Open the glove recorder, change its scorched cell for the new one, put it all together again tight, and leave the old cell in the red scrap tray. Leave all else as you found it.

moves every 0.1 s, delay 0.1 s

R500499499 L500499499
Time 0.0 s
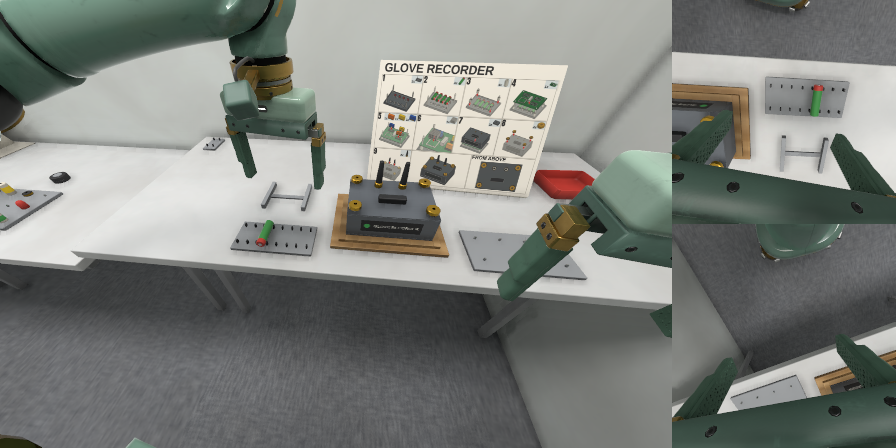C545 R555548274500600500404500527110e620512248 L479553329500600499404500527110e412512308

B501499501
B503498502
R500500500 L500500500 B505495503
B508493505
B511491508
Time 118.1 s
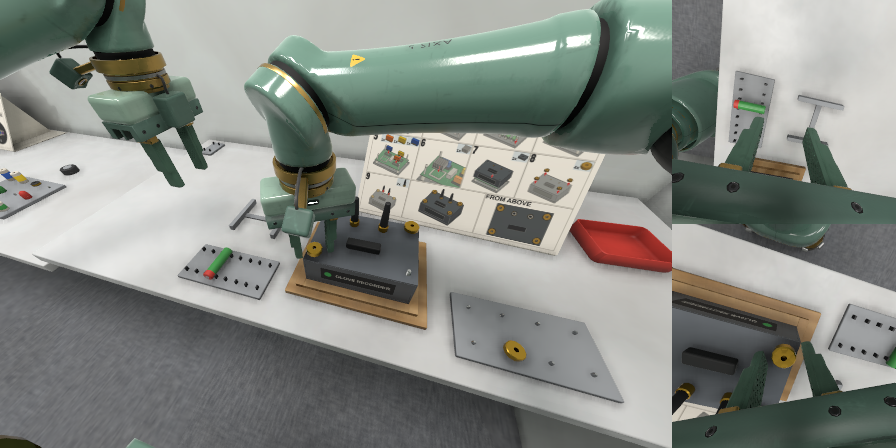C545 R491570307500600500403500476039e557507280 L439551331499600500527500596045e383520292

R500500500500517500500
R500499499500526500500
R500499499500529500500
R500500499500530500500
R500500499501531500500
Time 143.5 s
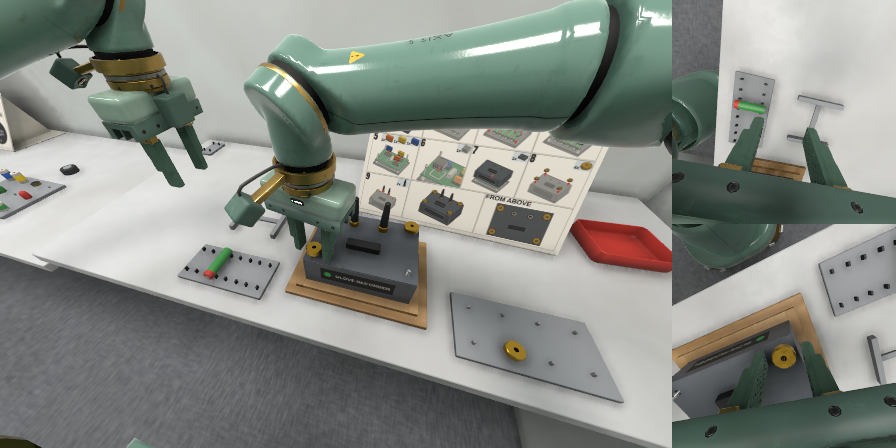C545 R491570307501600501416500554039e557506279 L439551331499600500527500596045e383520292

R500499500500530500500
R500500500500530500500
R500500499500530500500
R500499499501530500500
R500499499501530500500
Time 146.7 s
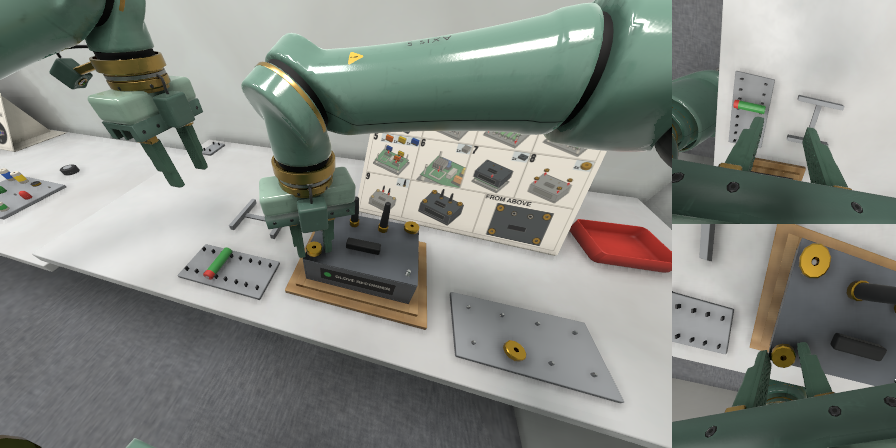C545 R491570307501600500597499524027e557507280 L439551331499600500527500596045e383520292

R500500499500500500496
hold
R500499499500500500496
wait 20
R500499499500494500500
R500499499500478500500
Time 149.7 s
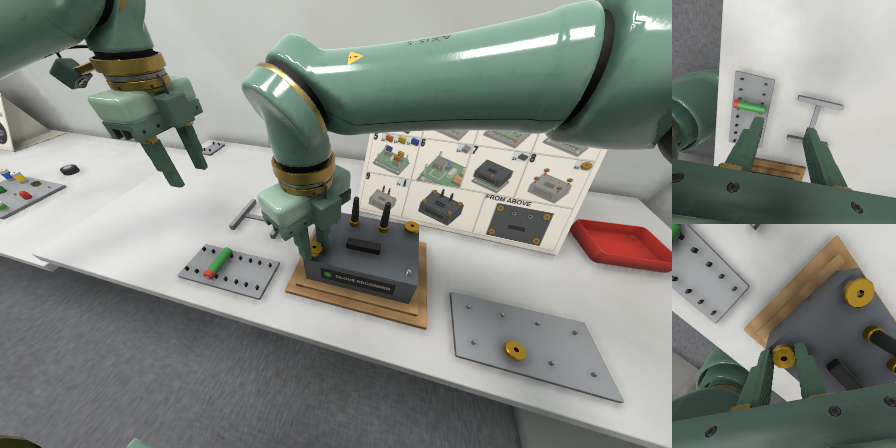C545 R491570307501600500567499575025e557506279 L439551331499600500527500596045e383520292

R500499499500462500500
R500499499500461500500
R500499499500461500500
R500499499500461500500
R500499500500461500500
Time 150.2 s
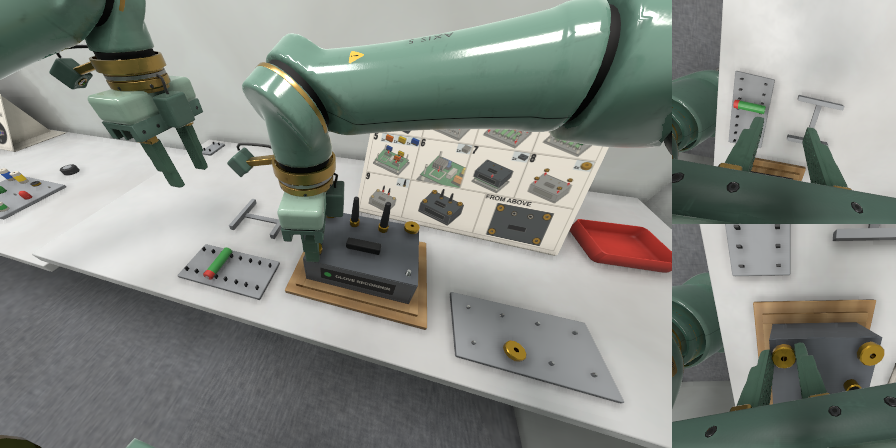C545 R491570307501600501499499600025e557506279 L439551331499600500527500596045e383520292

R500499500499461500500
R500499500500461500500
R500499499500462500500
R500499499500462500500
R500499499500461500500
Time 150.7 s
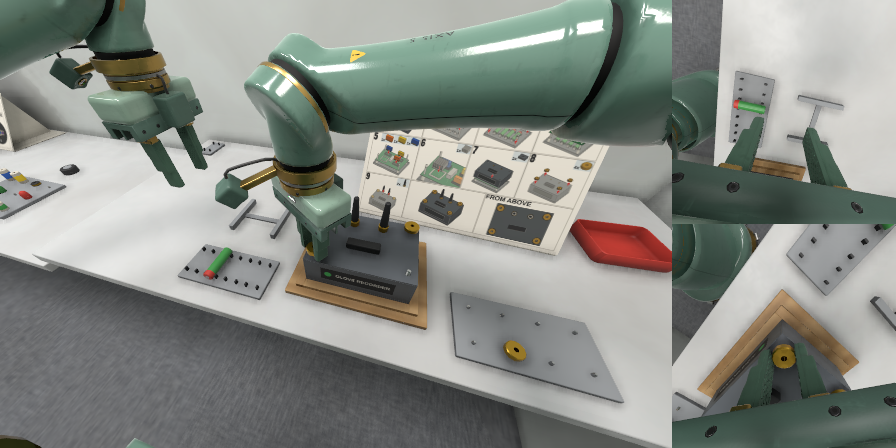C545 R491570307500600501431500572025e557505279 L439551331499600500527500596045e383520292

R500499499500461500500
R500499499500461500500
R500499499500461500500
R500499499500461500500
R500499499500468500500
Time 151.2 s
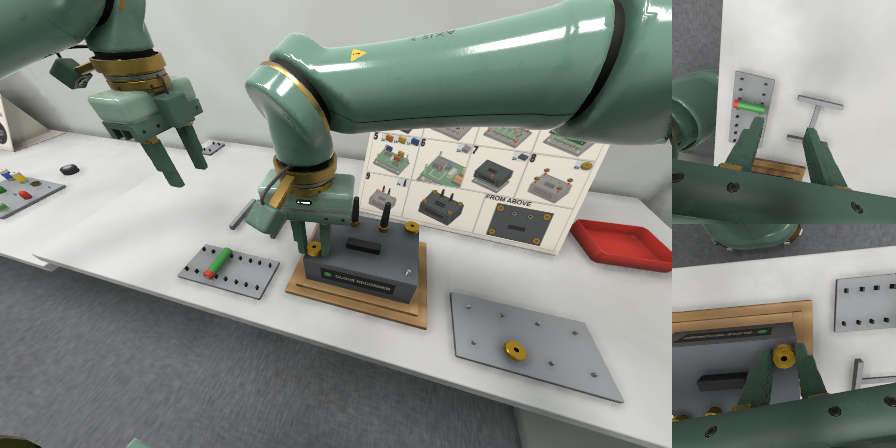C545 R491570307500600501400500498025e557505279 L439551331499600500527500596045e383520292

R500499499500483500500
hold
hold
hold
hold
hold
R500498499
hold
R500499499
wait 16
R500499499500500500515
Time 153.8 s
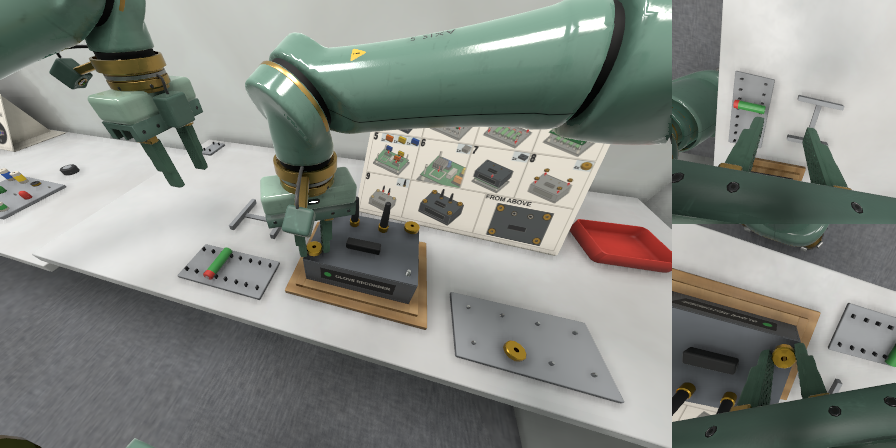C545 R491570307500600501403500476025e557505279 L439551331499600500527500596045e383520292

R500499499500500500514
hold
hold
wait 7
R500500500500503500500
R500500500500514500500
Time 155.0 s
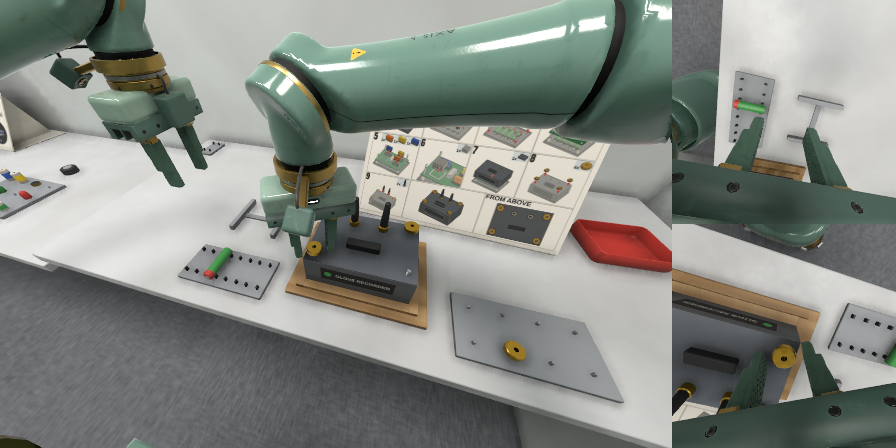C545 R491569307500600500403500477039e557505279 L439551331499600500527500596045e383520292

R500499499500525500500
R500499499500530500500
R500499500501530500500
R500500500501530500500
R500500499500530500500
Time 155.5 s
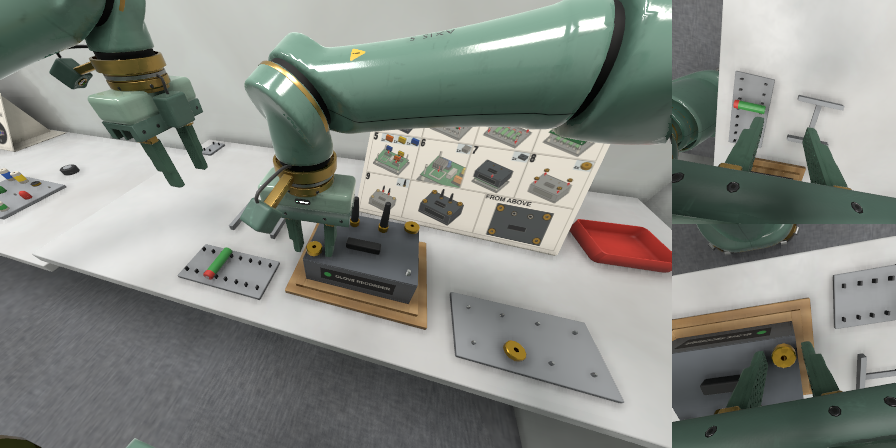C545 R491570308500600501405500531039e557505279 L439551331499600500527500596045e383520292

R500499499500530500500
R500499499500530500500
R500499499500530500500
R500500499500530500500
R500500500500530500500
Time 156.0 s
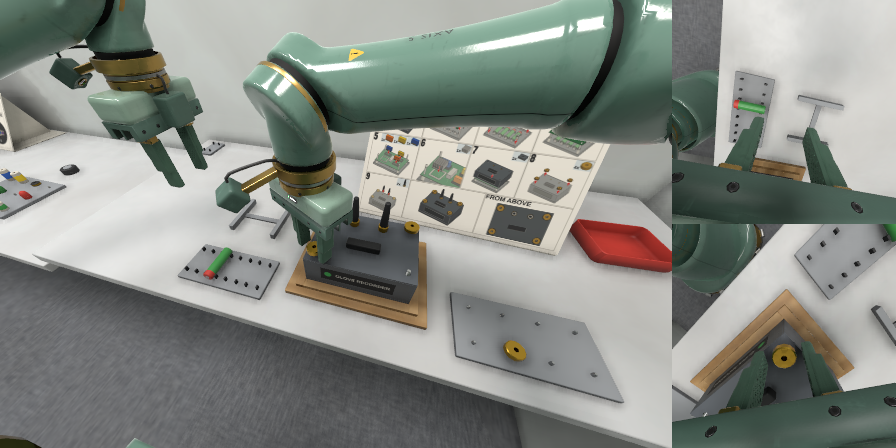C545 R491570307501600501438500578039e557505279 L439551331499600500527500596045e383520292

R500499500500530500500
R500499499501530500500
R500499499501530500500
R500499499500530501500
R500500499500529501500
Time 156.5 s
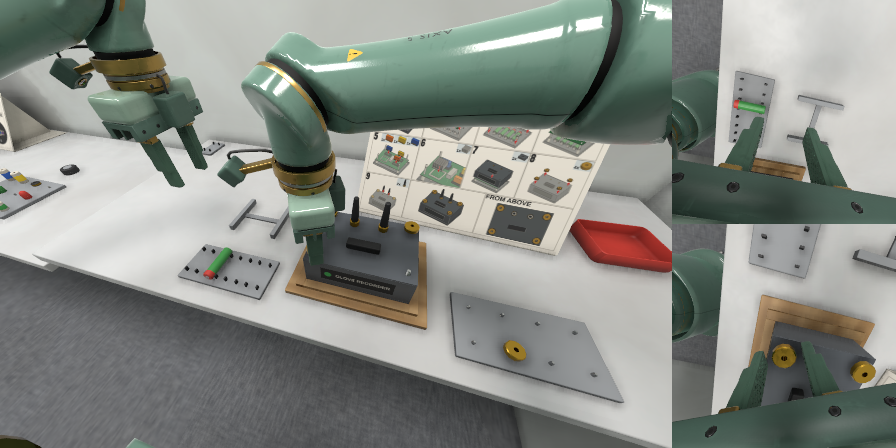C545 R491569307501600501485500599039e557505279 L439551331499600500527500596045e383520292

R500500499500529500500
R500499499500530499500
R500499500500530500500
R501500500500530500500
R501500500500530500500
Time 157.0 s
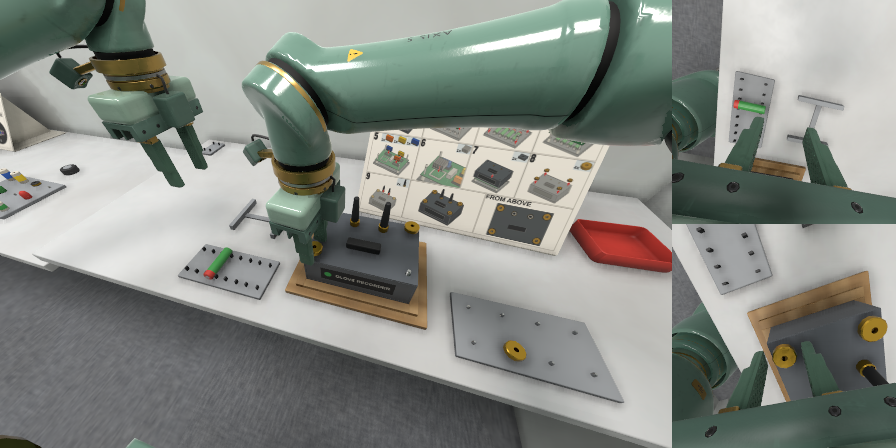C545 R491570307501600500547500588039e557505279 L439551331499600500527500596045e383520292

R500499499501530500500
R500499499501530500500
R500499499500530500500
R500500499500530500500
R500500499500530500500
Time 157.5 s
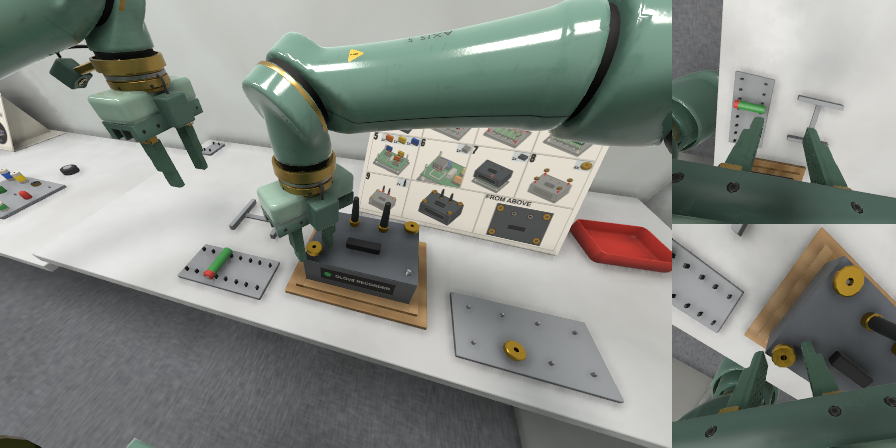C545 R491569307501600500585500553039e557506279 L439551331499600500527500596045e383520292

R500500499500527500500
R500499500500516500500
hold
hold
hold
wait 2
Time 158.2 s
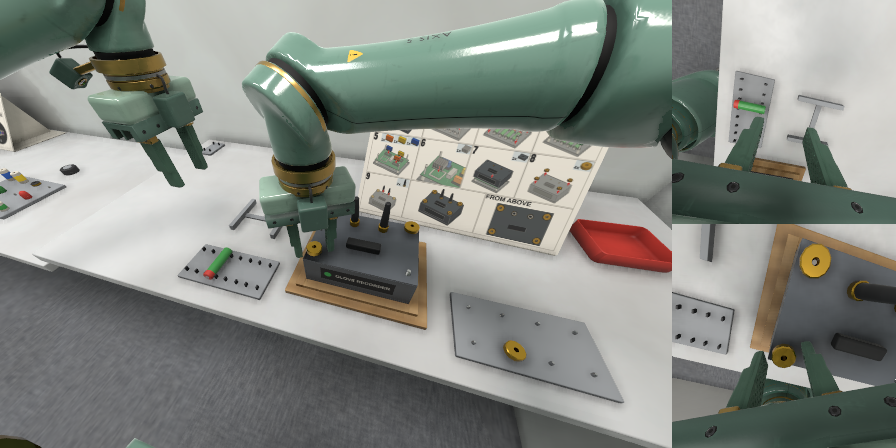C545 R491569307501600499597500524039e557506279 L439551331499600500527500596045e383520292

hold
R500500499500500500496
hold
R500499499500500500496
hold
R500499500500500500496
hold
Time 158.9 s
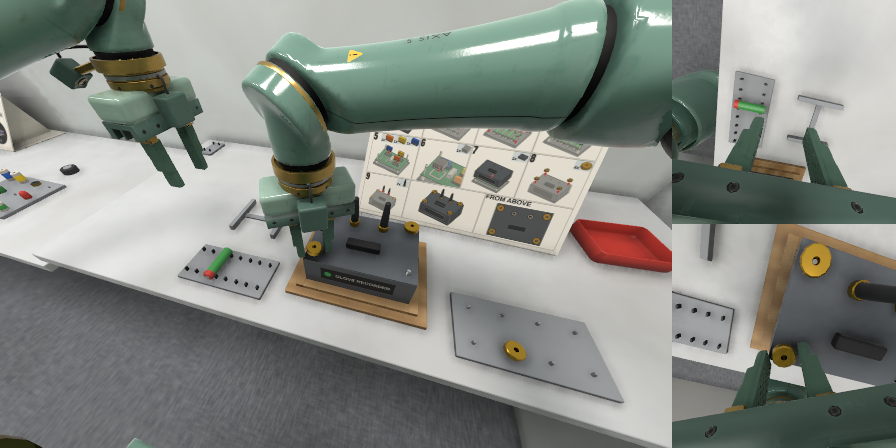C545 R491569307501600499597500524027e557506279 L439551331499600500527500596045e383520292

R500500499500500500496
hold
R500500499500500500496
hold
hold
hold
hold
hold
hold
R500499500
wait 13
R500499499500496500500
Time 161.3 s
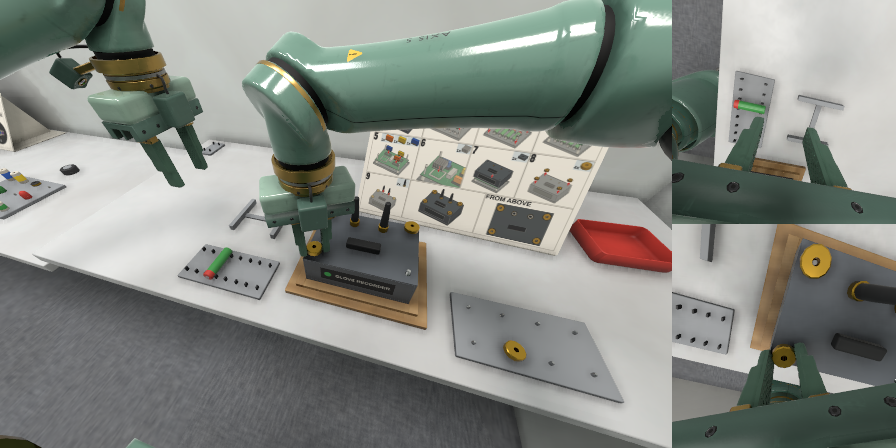C545 R491569307501600499597500524025e557506279 L439551331499600500527500596045e383520292

R500499499500482500500
R500499499500468500500
R500499499500462500500
R499499499500461500500
R499499499500461500500
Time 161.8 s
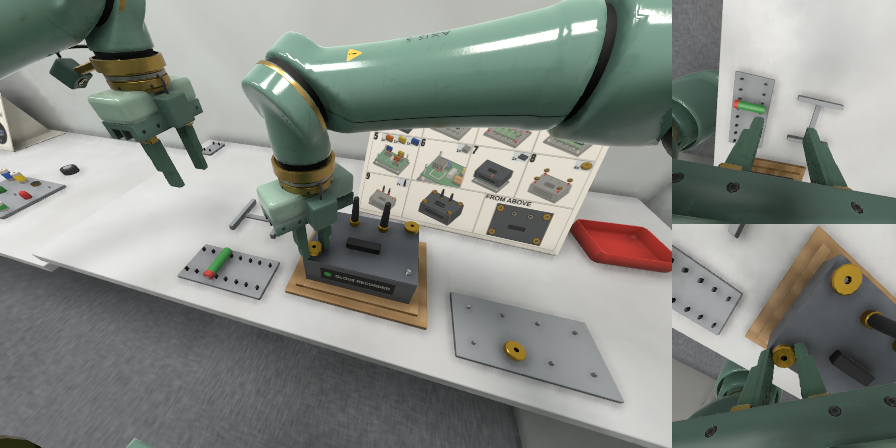C545 R491569307501600499579500561025e557506279 L439551331499600500527500596045e383520292

R499499499500461500500
R500499499500461500500
R500499499500461500500
R500499499500462500500
R500499499500462500500
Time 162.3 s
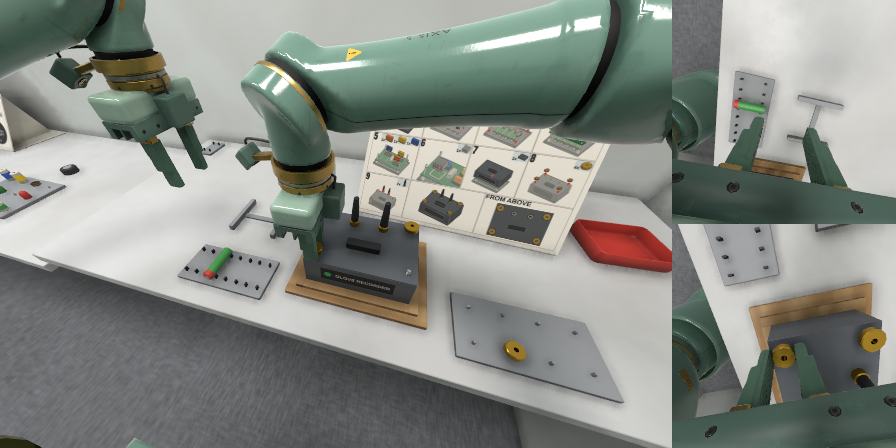C545 R491569307501600500509500600025e557505279 L439551331499600500527500596045e383520292

R500499499500461500500
R500499499500461500500
R500499499500461500500
R500499499500461500500
R500499499500461500500
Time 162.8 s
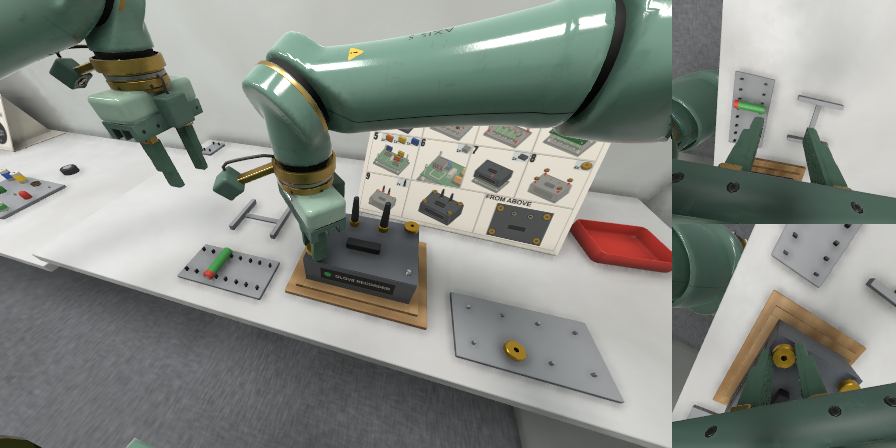C545 R491569307501600501445500583025e557505279 L439551331499600500527500596045e383520292

R500499499499462500500
R500499499499462500500
R500499499500461500500
R500499499500461500500
R500499499500461500500
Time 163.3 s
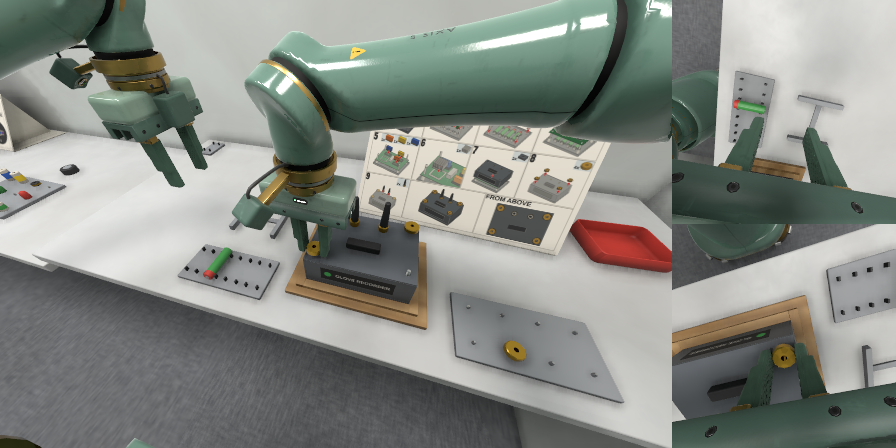C545 R491569307500600501403500524025e557505279 L439551331499600500527500596045e383520292

R500499499500465500500
R500499499500480500500
R500499499500494500500
hold
hold
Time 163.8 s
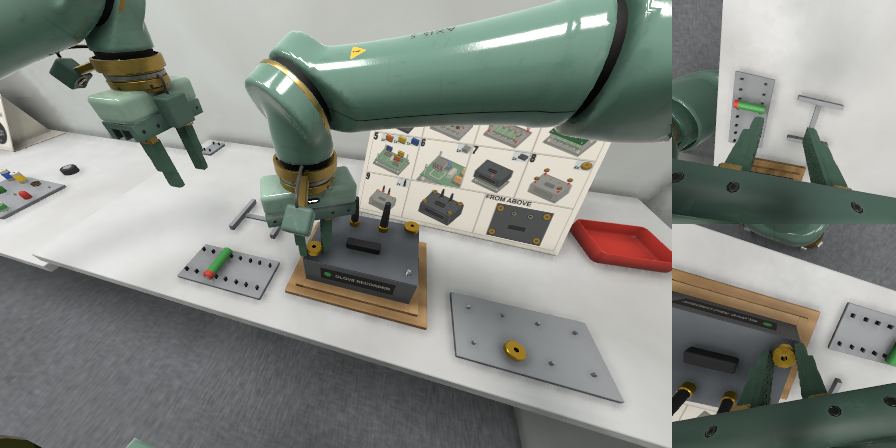C545 R491569307500600501403500476025e557505279 L439551331499600500527500596045e383520292

hold
hold
hold
R500498499
hold
R500499499
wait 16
R500499499500500500515
R500499499500500500514
hold
hold
hold
hold
hold
hold
hold
hold
hold
R500500500500504500500
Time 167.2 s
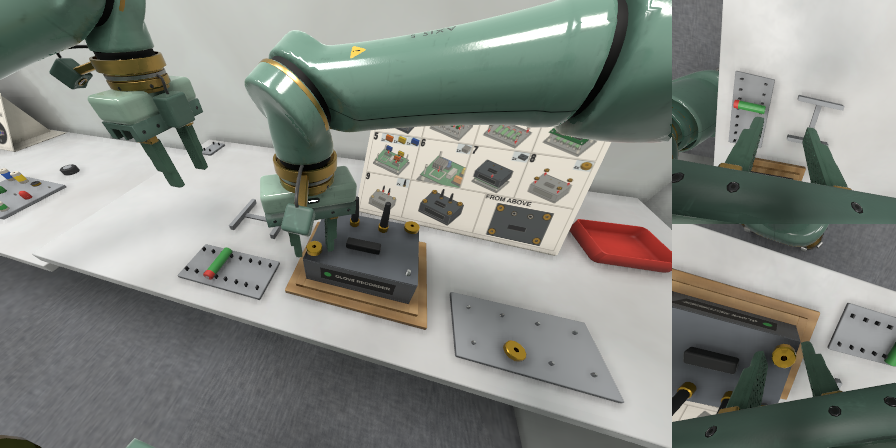C545 R491569307500600500403500476039e557505279 L439551331499600500527500596045e383520292

R500500500500515500500
R500499499500526500500
R500499499500530500500
R500499500501530500500
R500500500501530500500
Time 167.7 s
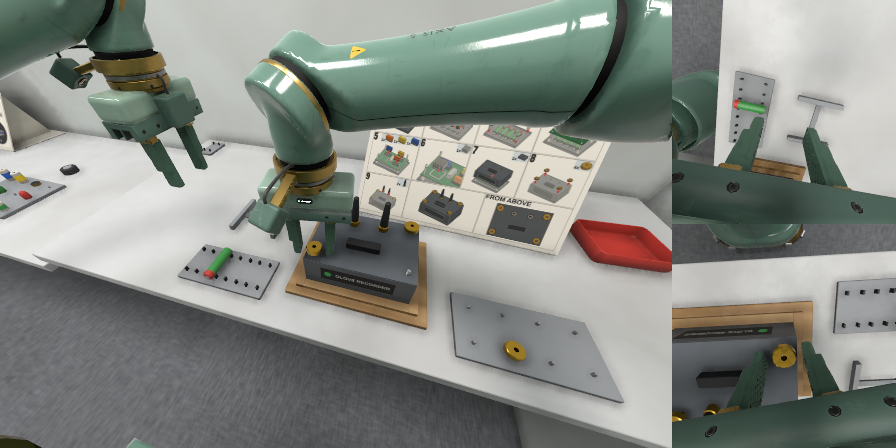C545 R491569307500600501401500516039e557505279 L439551331499600500527500596045e383520292

R500500499500530500500
R500499499500530500500
R500499500500530500500
R500499500500530500500
R500500499500530500500
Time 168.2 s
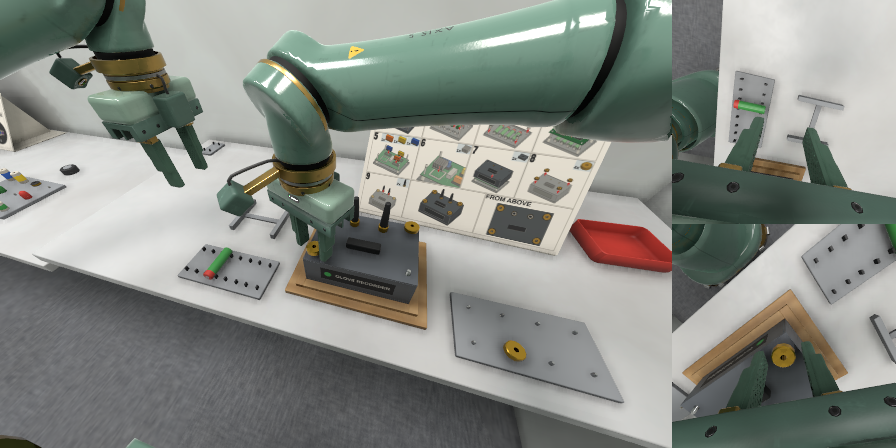C545 R491569308501600501426500567039e557505279 L439551331499600500527500596045e383520292

R500500499500530500500
R500499499500530500500
R500499499501530500500
R500499499501529500500
R500500499500529500500
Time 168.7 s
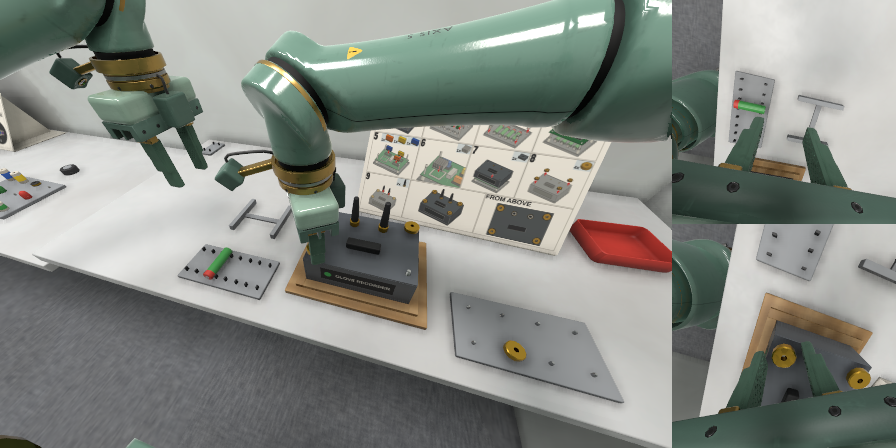C545 R491569307501600501475500597039e557505279 L439551331499600500527500596045e383520292

R500500500500530500500
R500500500500530500500
R501499499500530500500
R501499499501530500500
R500499499501530500500
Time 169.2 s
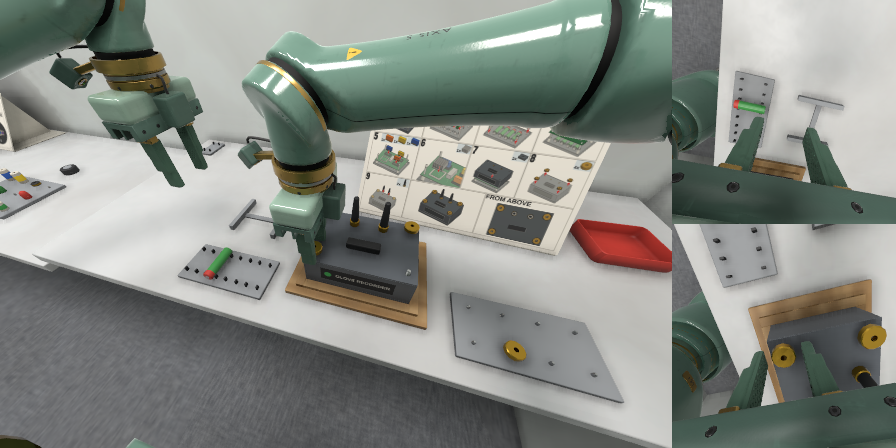C545 R491569307501600500538499593039e557505279 L439551331499600500527500596045e383520292

R500499499500530500500
R500500500500530500500
R500500500500530500500
R500499499500530500500
R500499499500530500500
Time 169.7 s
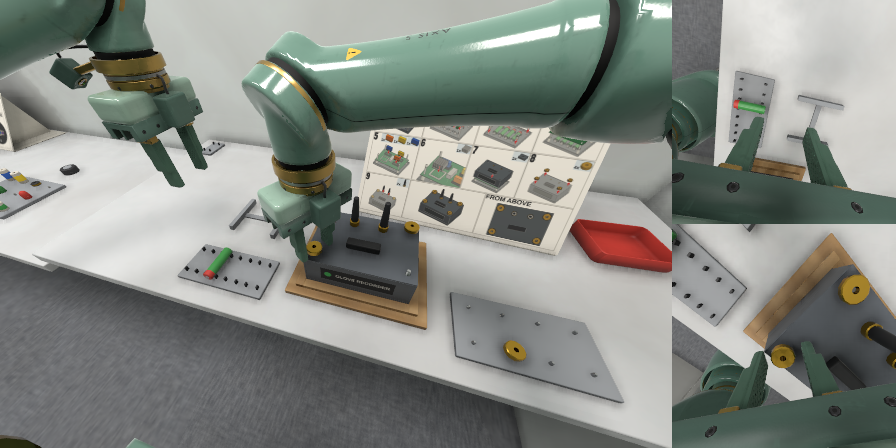C545 R491569307501600499582499557039e556505279 L439551331499600500527500596045e383520292

R500499499501530500500
R500500499501526500500
R500499500500514500500
R500499500500504500500
hold
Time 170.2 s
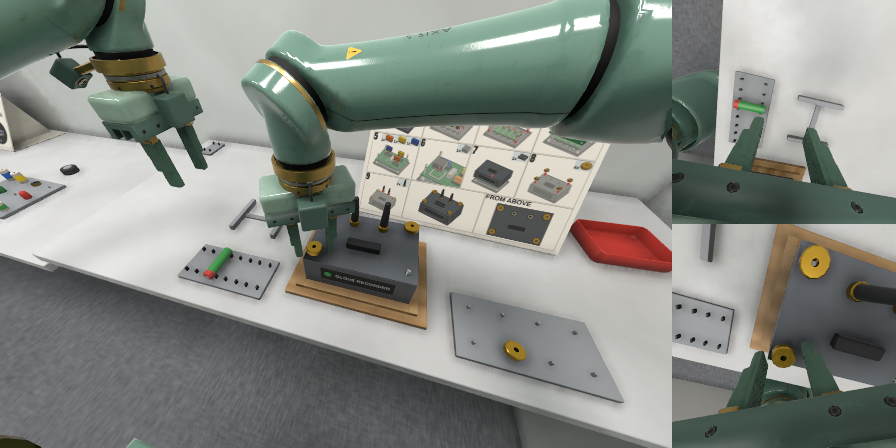C545 R491569307501600500597499524039e556505279 L439551331499600500527500596045e383520292

R500500499
hold
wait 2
R500499499500500500496
hold
R500499499500500500496
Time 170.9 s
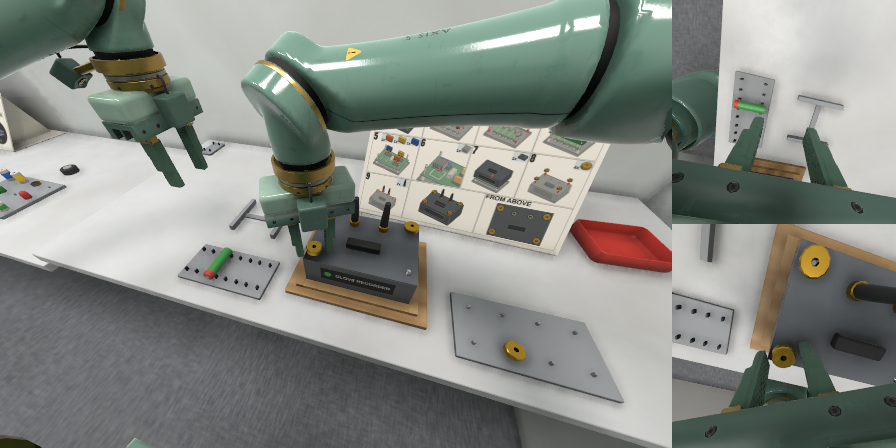C545 R491569307501600500597499524035e556505279 L439551331499600500527500596045e383520292

hold
R500500500500500500496
hold
R500499499500500500496
R500499499
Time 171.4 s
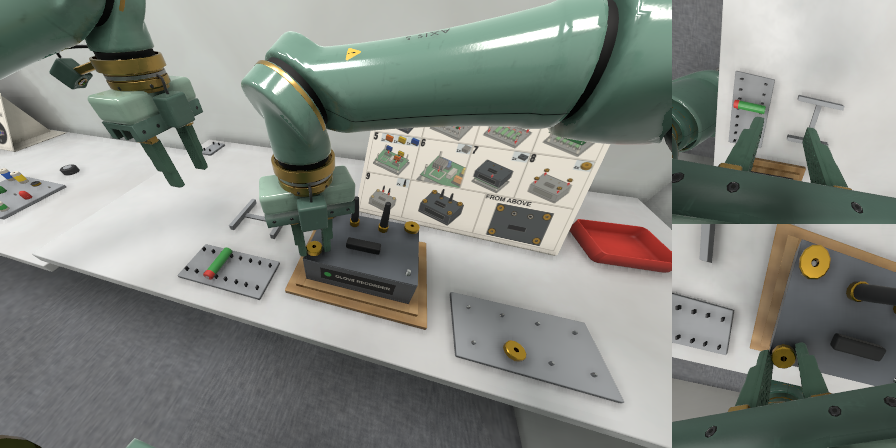C545 R491569307501600500597499524025e556505279 L439551331499600500527500596045e383520292

R500499499500500500496
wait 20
R500499499500495500500
R500499499500480500500
R500499499500467500500
R500499499500462500500
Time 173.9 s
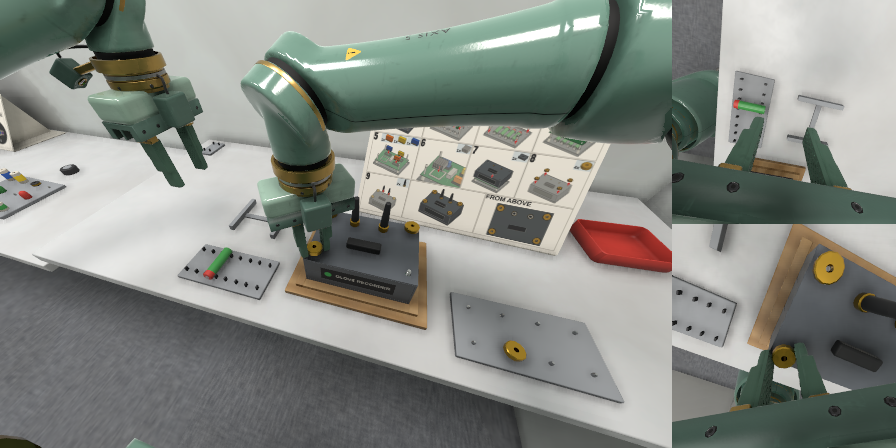C545 R491569307501600500587499550025e556505279 L439551331499600500527500596045e383520292

R500499499500461500500
R500499499500461500500
R500499499500462500500
R500499499500462500500
R500499500500461500500
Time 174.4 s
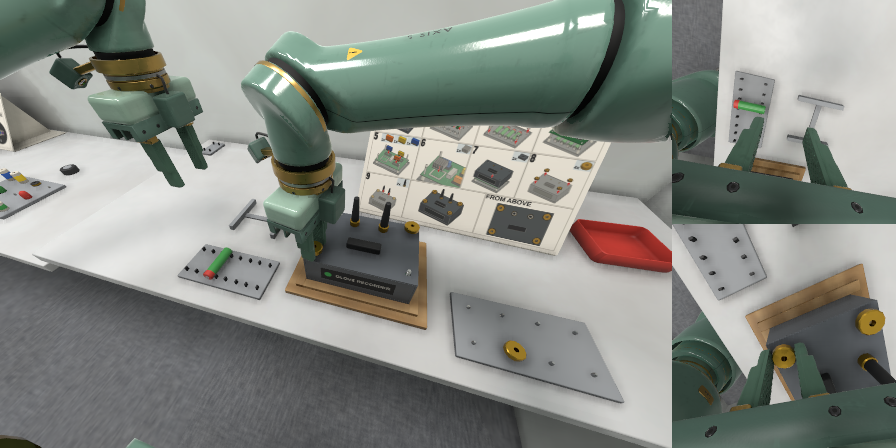C545 R491569307501600501537499593025e557505279 L439551331499600500527500596045e383520292

R500499500500461500500
R500499499500461500500
R500499499500461500500
R500499499500461500500
R500499499500461500500
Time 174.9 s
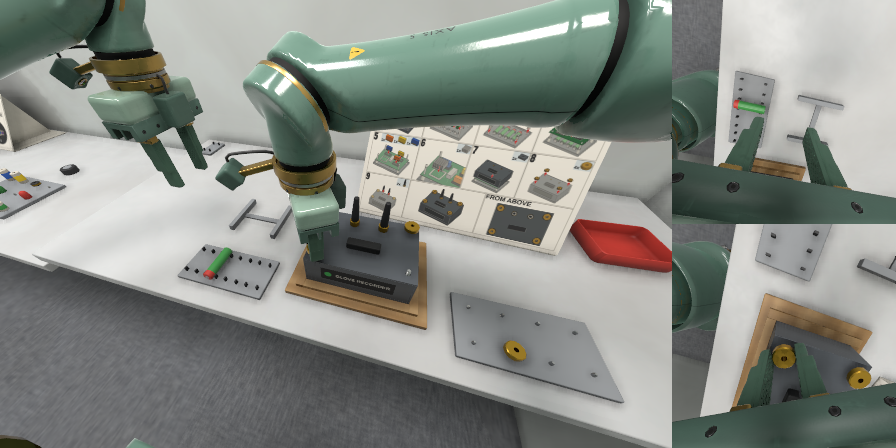C545 R491569307500600501464499593025e557505279 L439551331499600500527500596045e383520292

R500499499500462499500
R500499499500462499500
R500499499500461500500
R500499499499461500500
R500499499499461500500
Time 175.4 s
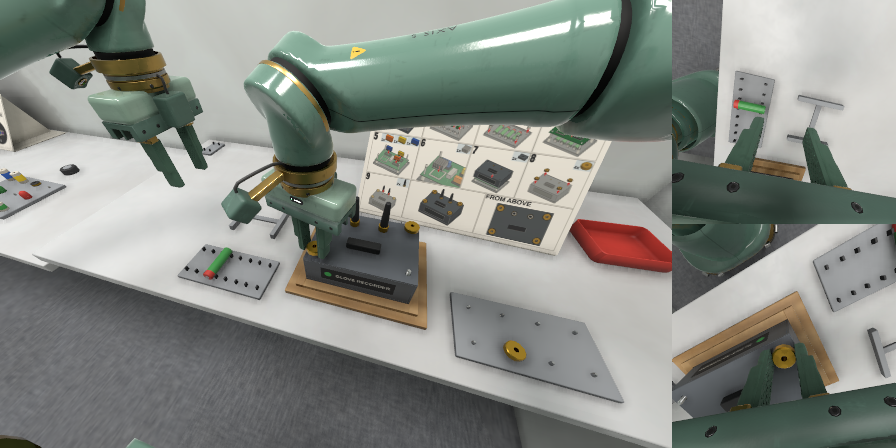C545 R491569307500600501407500537025e557504279 L439551331499600500527500596045e383520292

R500499500500461500500
R500499500500461500500
R500499500500466500500
R500499499500481500500
hold
